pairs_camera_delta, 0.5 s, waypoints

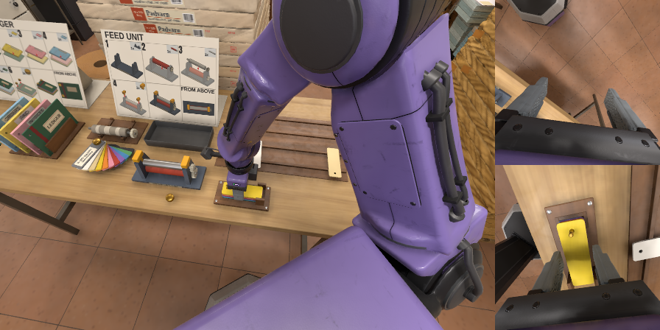R -21 68 636, -1 56 83, 15 -82 55, 49. L -516 181 316, 0 56 83, -89 38 -25, 94. Base. Head -27 56. Camera 617, 0 -56 -83

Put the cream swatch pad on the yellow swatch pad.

R: position x=+51 y=-32 z=-15 rotation rx=+0.1 ry=-6.7 rz=-10.2 grip=+1 | L: position x=+0 y=+0 z=+0 | base forward=+0 left=+0 turn_left=+0.0
